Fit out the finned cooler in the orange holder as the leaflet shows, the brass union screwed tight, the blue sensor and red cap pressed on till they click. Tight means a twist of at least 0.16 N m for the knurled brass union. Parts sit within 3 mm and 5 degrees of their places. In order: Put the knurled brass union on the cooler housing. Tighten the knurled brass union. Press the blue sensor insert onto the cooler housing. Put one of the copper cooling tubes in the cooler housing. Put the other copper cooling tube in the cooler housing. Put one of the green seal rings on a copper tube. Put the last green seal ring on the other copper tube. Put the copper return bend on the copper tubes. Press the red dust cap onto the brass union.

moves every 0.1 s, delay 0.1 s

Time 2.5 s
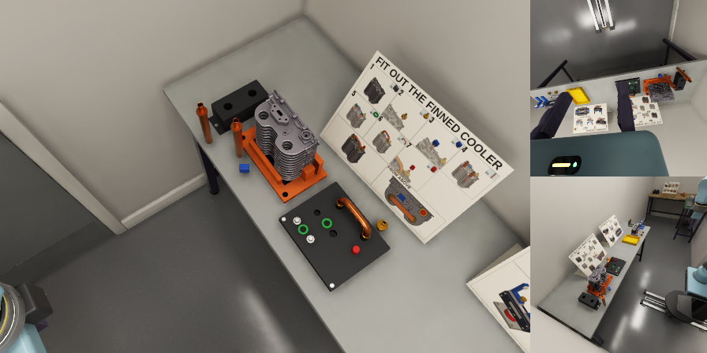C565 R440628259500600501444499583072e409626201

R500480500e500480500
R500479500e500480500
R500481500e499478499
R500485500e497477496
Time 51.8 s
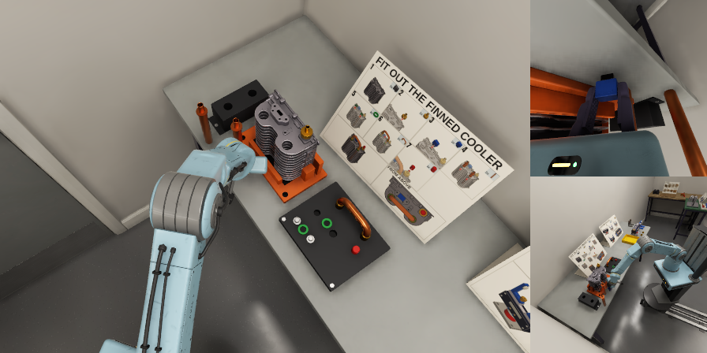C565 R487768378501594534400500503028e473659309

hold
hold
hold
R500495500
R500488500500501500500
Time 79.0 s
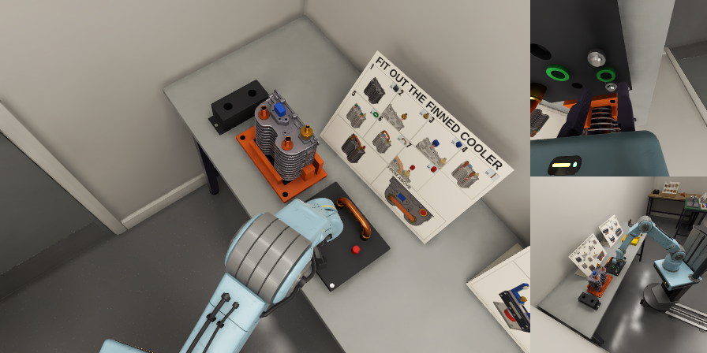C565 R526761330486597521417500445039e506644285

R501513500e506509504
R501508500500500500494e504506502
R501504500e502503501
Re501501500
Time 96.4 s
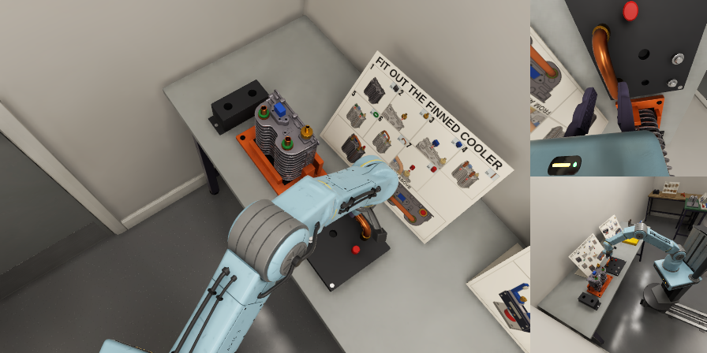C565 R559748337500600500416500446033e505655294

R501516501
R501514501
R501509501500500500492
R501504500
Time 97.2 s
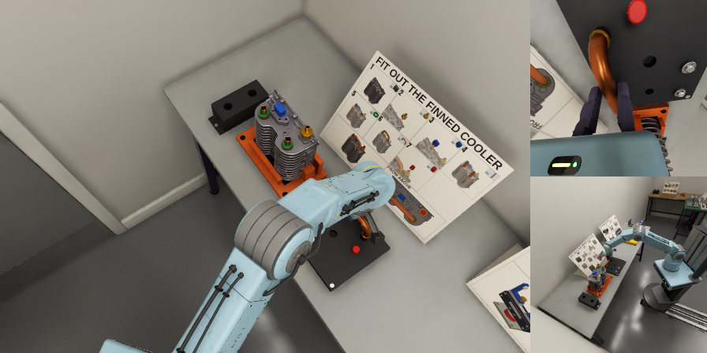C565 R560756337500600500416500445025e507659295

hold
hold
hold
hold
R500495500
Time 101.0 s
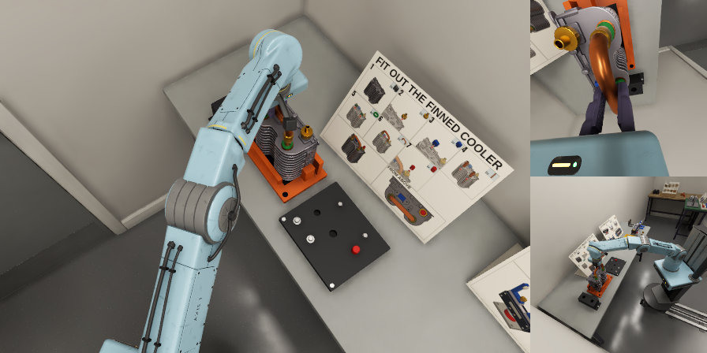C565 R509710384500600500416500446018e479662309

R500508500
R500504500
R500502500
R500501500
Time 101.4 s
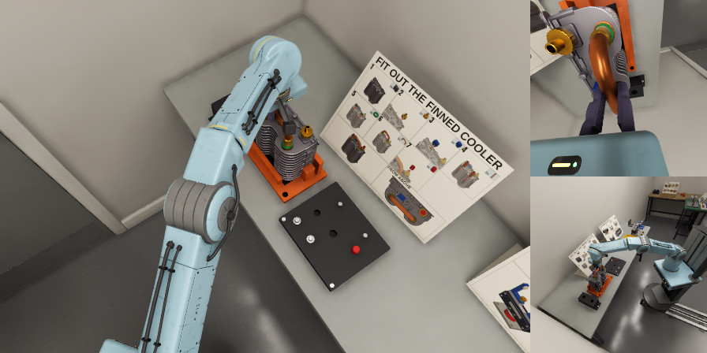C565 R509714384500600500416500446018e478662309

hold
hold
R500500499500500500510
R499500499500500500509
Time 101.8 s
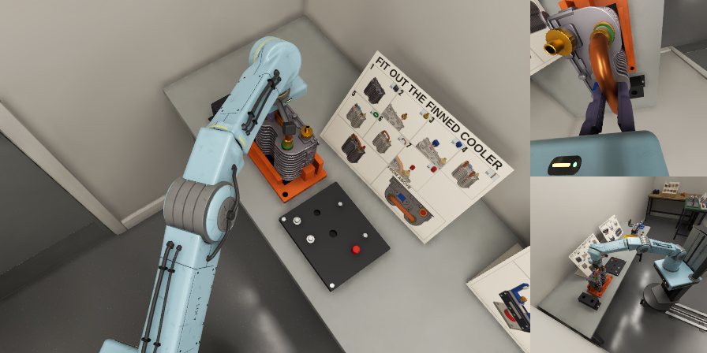C565 R509714384500600500416500446018e478662309

R497499498
R498495499
R499490499500501500500
R502484498500503499500
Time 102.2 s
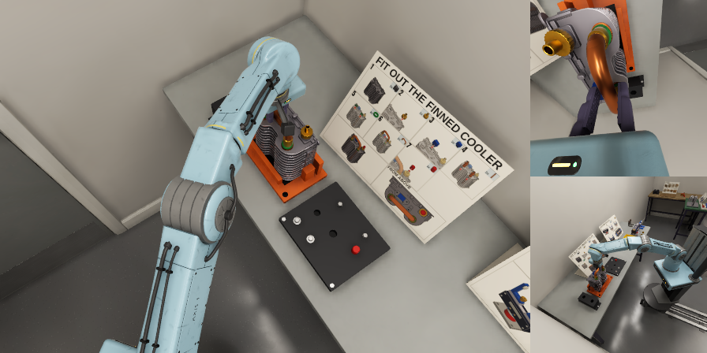C565 R508713384500600500416500446027e478660309

R504480495500505499500
R506482489501510499500
R509488484501515499505
R511493481501517499500
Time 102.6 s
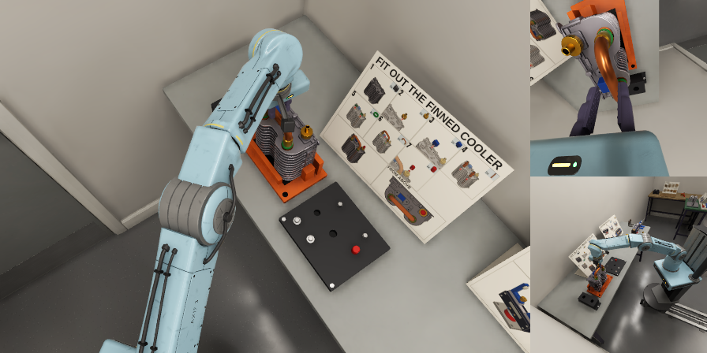C565 R510706381501600501411501454027e477656306

R513497481501518499500
R514501480502518499500e492481489
R516505478502517498500
R518510477502517498500
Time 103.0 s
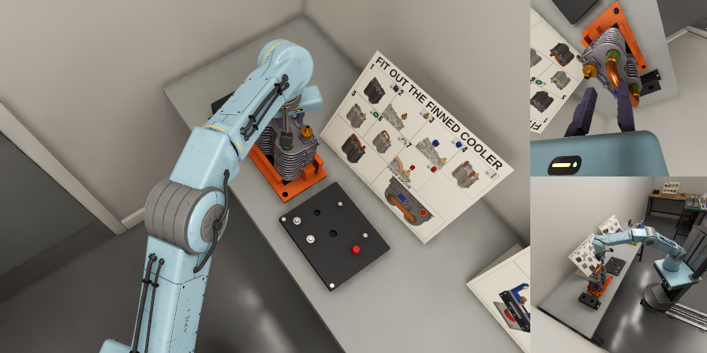C565 R515704373503600502402503479032e475647301

R520515476502517499500
R521520474501518499500
R522524473502518499500
R524529473502517499500
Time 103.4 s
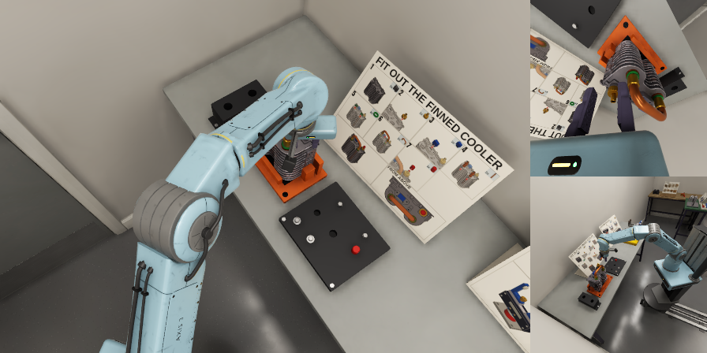C565 R524710362506600504400505506032e474641297

R525531472502517499500
R525532472502517499500
R525531472503517499500
R525531471503517499500
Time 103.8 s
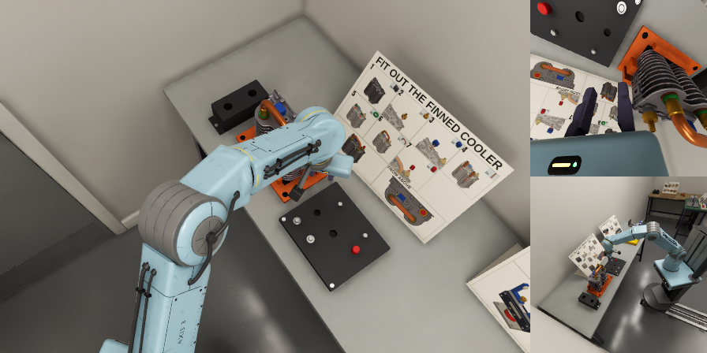C565 R534724350508600506405506532032e476641296

R524532472503517499500e511508504
R525532472503518499500e513510504
R525531472503518500500e517511503
R525532470503517500500
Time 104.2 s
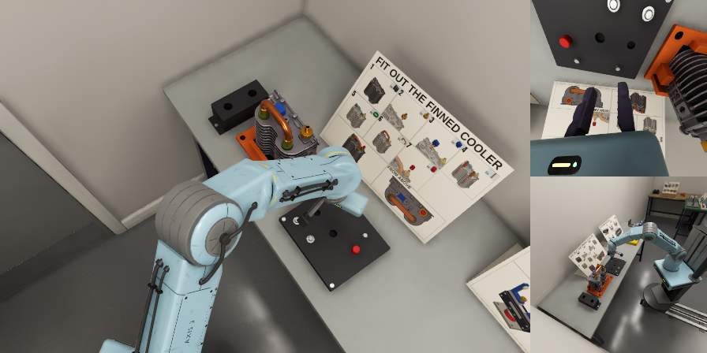C565 R545738338511599508417505556032e482644297

R525531472503517500500
R523531473503517500500
R522529474503515500500
R514522483502510500500
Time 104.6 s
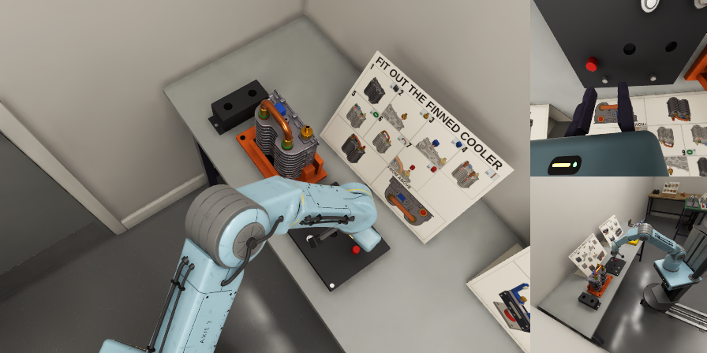C565 R556751326513599509434501575032e492649297

R507514492501505499500
R502507498
hold
R500500500
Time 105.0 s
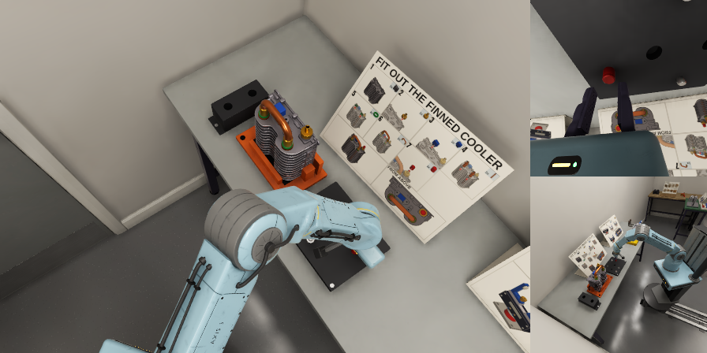C565 R560759321514598510442500582032e497652297

hold
hold
R501503500
R502507500
R502512500
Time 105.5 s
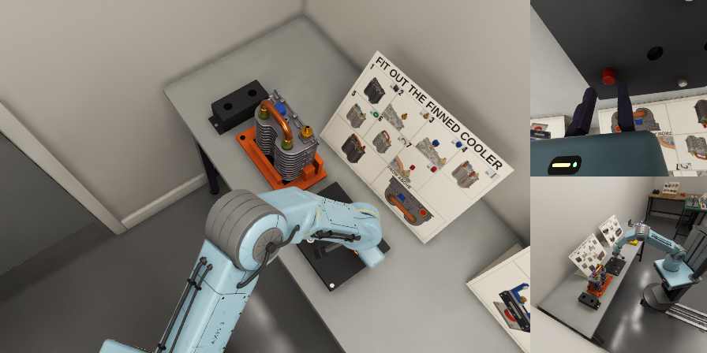C565 R561760321515598510442500581032e498653297

R502515499
R502512498
R501508499500500500493
R500504500
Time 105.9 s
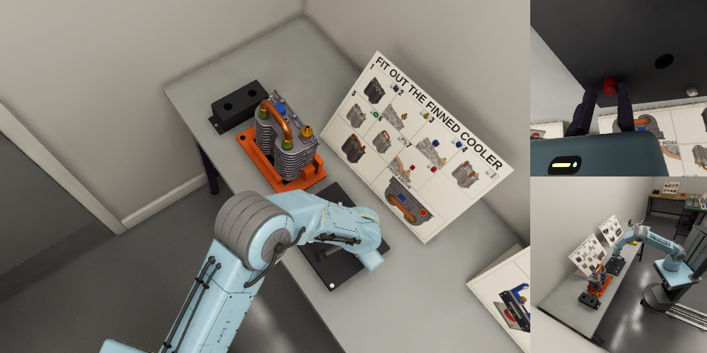C565 R561765321514598510442500581032e500656298

R500502500
hold
R500500499500500500475
hold
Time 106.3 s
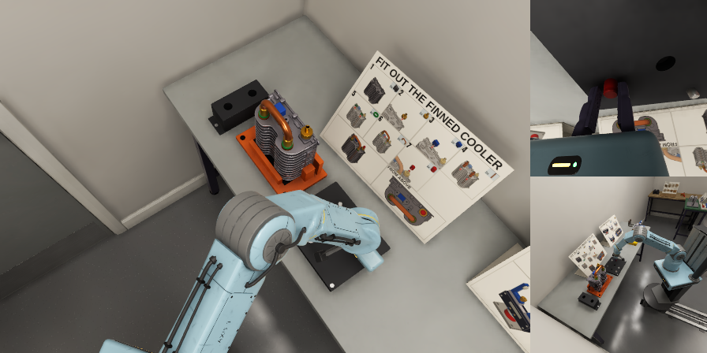C565 R561766320514598510442500581019e500657298

R500500500
hold
hold
hold
R500495500
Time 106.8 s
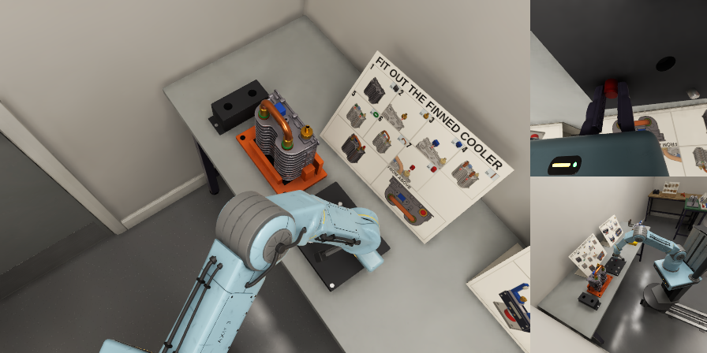C565 R561766320514598510442500581018e500657298

R500488501
R496479507
R492471515
R487467526
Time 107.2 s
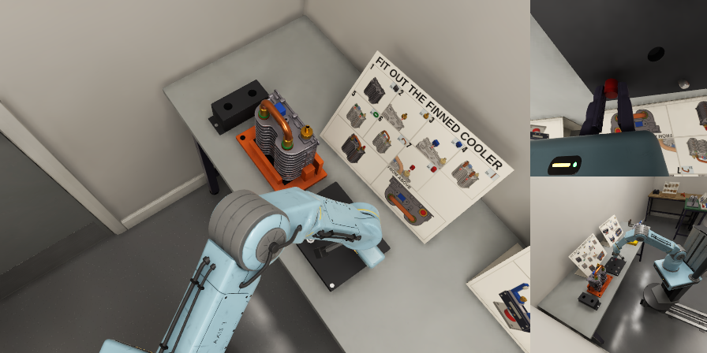C565 R560759323514598510442500581018e498654298

R482467534500501500500
R480467538e469497510
R480467538e472498509
R480467537500501501500e476499506
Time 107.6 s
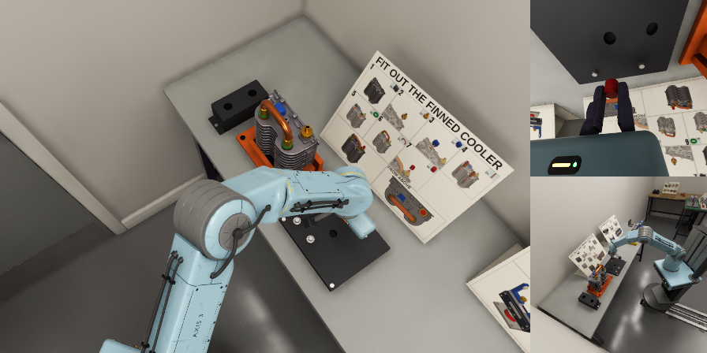C565 R553744337515598510443500582018e485650300

R480467538
R480468538
R480467539
R480467538500501500500
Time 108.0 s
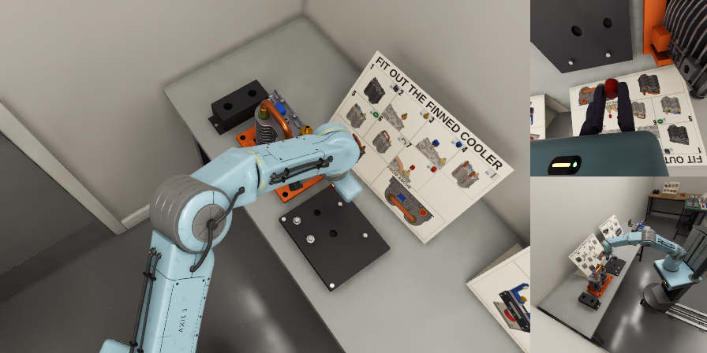C565 R544729354514599510444500583018e476650303

R481467537
R480467538501501500500
R481467537
R482470535
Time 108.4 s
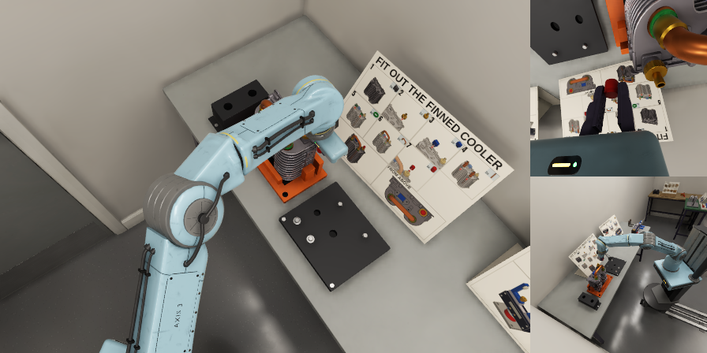C565 R535715370515598510445500584018e473653305

R484474532
R489489522
R495508510
R498515504
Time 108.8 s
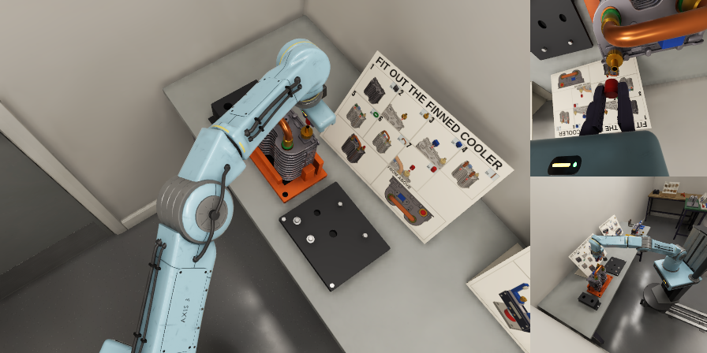C565 R529707381515598510445500584018e476660309

R499512501500501500500
R500507500
R501503500500500500500
hold
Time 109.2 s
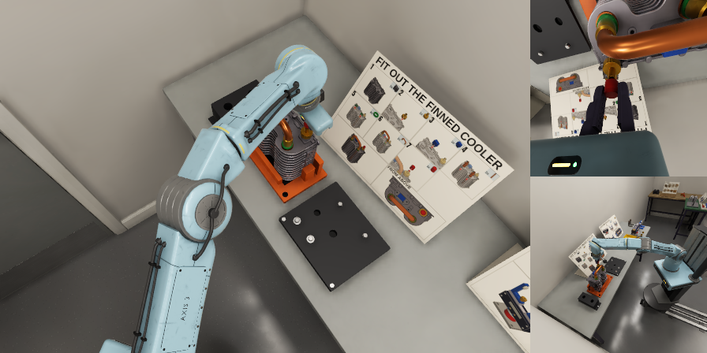C565 R529711382515598510446500584018e475662310

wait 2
R500501500
R500503499
R499505500
R499505500
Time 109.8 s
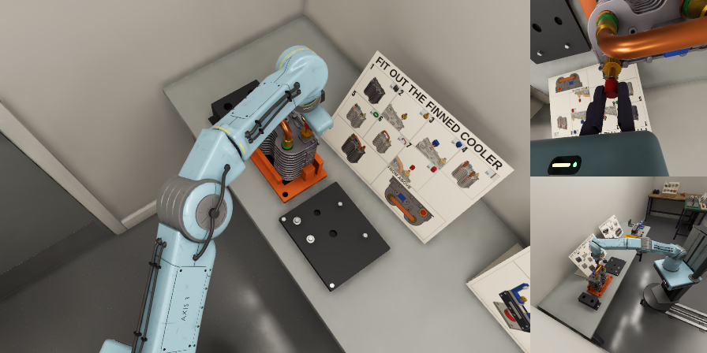C565 R529712382514598510445500584018e475662310

R500506500
R500506500
R500505500
R500506500
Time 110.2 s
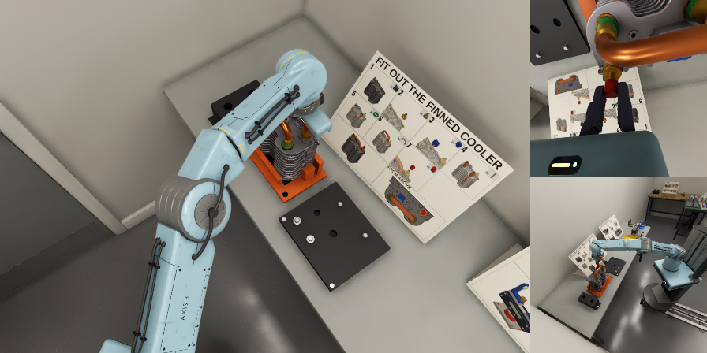C565 R529714382515598510445500584018e475662310

R500505500
R500505500
R500505500
R500506500
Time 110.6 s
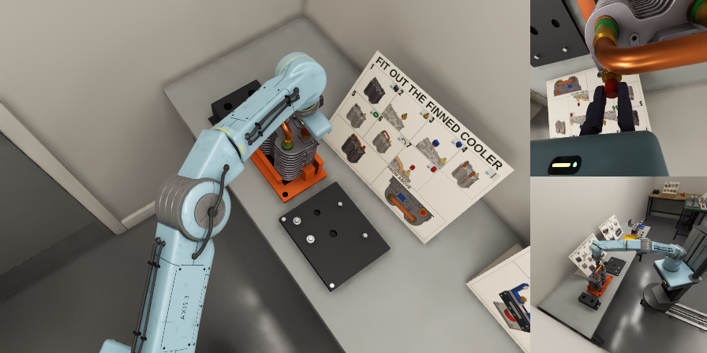C565 R529716382515598510445500584018e475663310

R500506500
R500508500
R500510500
R500512499
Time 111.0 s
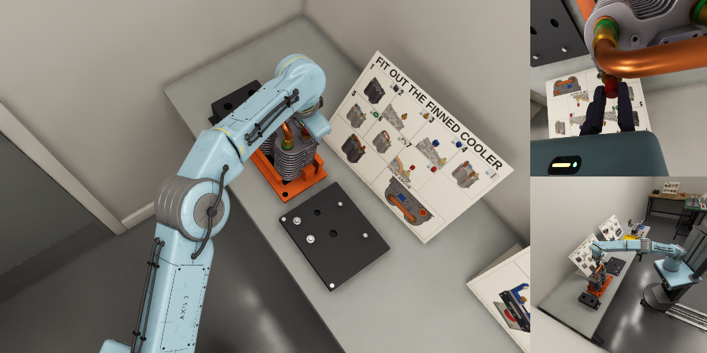C565 R529717382515598510445500584018e474663310

R500514499
R500501500
hold
hold
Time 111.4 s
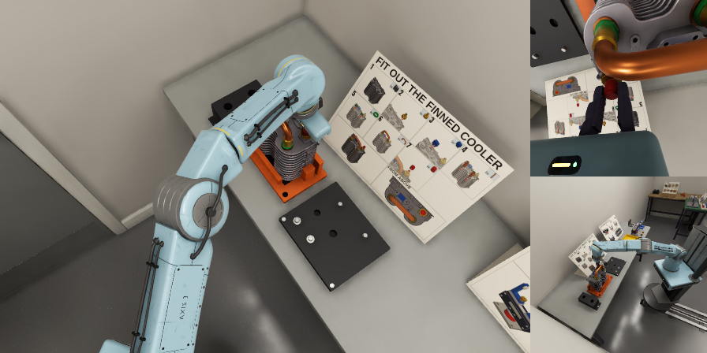C565 R529718382515598510445500584018e474663310

hold
R500499500500500500500
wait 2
R500498499
R500497499
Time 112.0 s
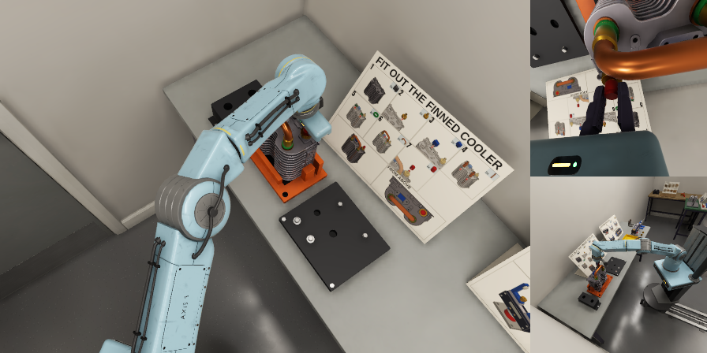C565 R529718382515598510445500584018e474663310

hold
hold
R499497501500500500510
R498497502500500500509
R498495502
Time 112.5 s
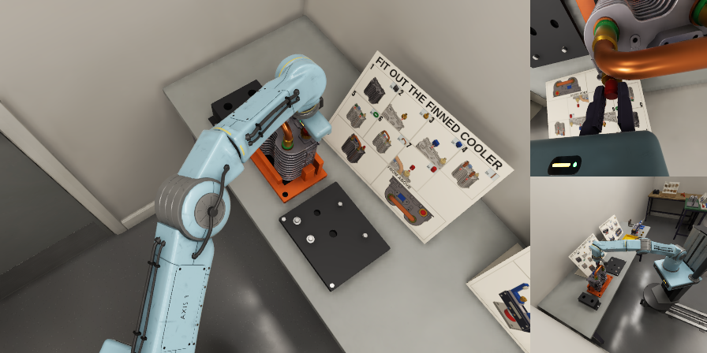C565 R529717382515598510445500584020e475663310

R499492501
R499483498
R496476493499500501500
R489475481497500504500
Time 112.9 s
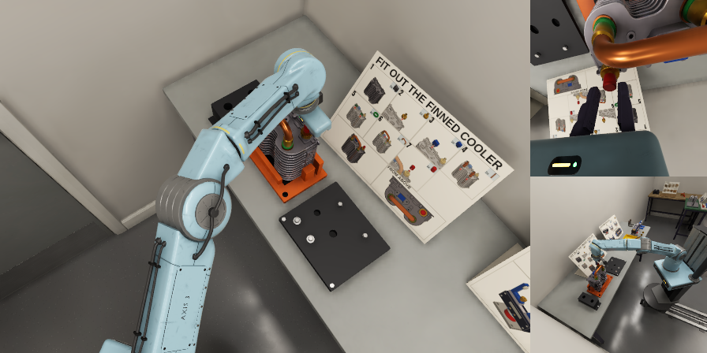C565 R528712382515598510445500584027e475661310

R482476469496500506540
R478476463496500506540
R478477463496500506540
R481480468496500506532
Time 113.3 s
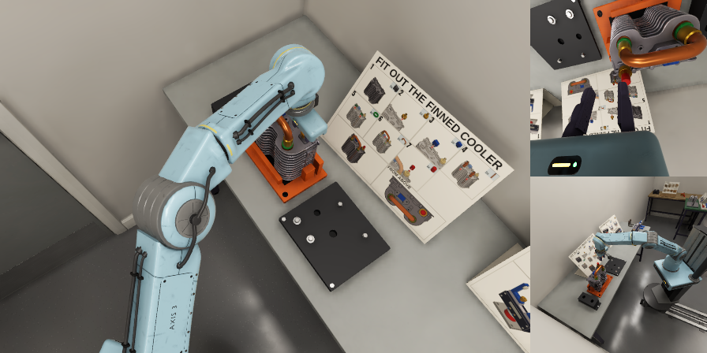C565 R522702371508600506445499584041e469648303

R485484474496500505500
R490489482497500503500
R494493489498500502500
R497497494
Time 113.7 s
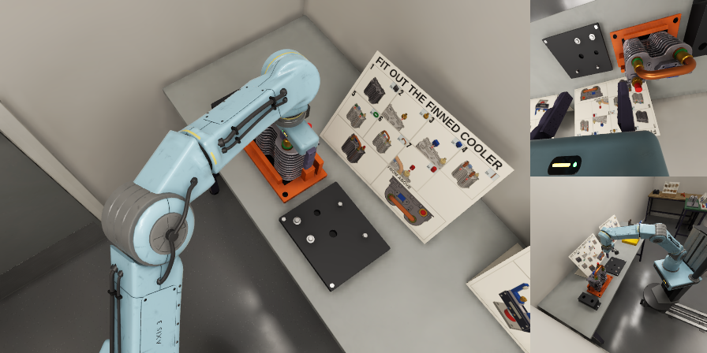C565 R515694359501600501446499584072e464638295

hold
hold
hold
hold
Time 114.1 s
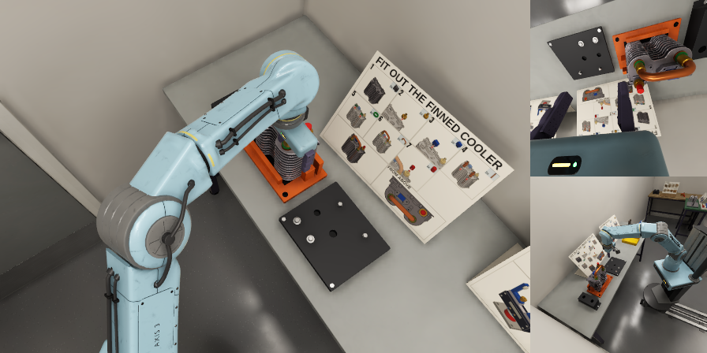C565 R514694358500600500446500584072e464637294

hold
hold
hold
hold
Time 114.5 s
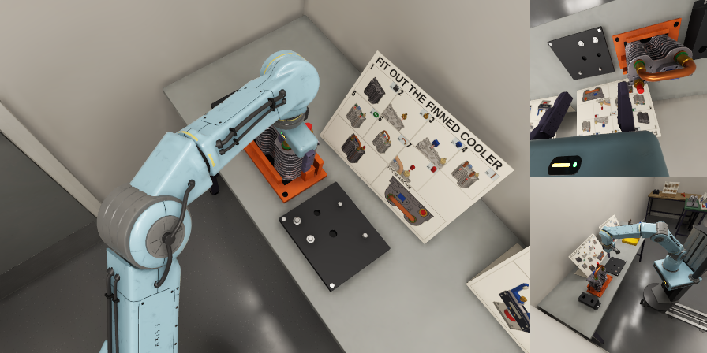C565 R514694358500600500446500584072e464637294

hold
hold
hold
hold
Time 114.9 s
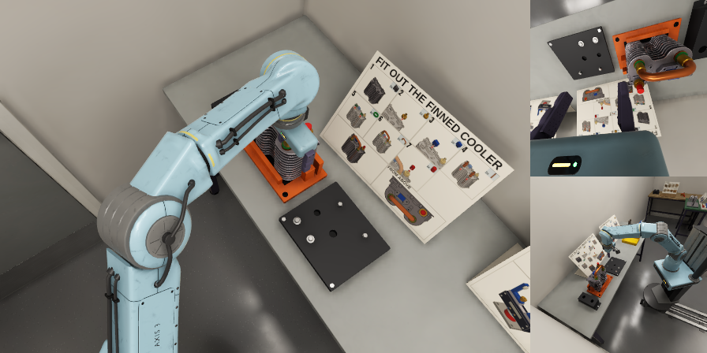C565 R514694358500600500446500584072e464637294

done
